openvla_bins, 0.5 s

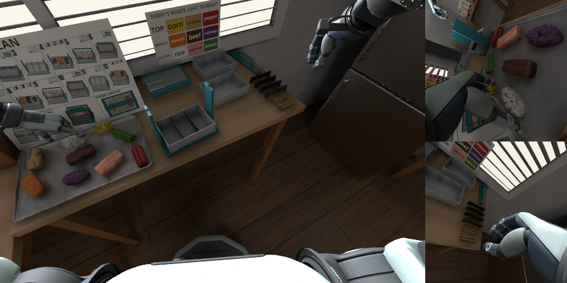R 268 -208 464, 0 57 82, 4 -82 57, 13, tips 13 27 104, 20 52 105, 5 52 106, -8 34 56. L -464 -14 563, -4 42 90, -98 18 -13, 56, tips 13 7 104, 13 -85 105, 5 -37 62, -8 -34 56. Base. Head -4 55. Camera 502, 0 -57 -82

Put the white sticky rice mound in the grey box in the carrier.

128 128 128 128 128 128 41 128 128 128 128 128 128 128 128 128 128 128 128 130 133 137 128 131 132 177 128 128 128 128 128 128 128 128 128 128 128 128 128 128 128 128 128
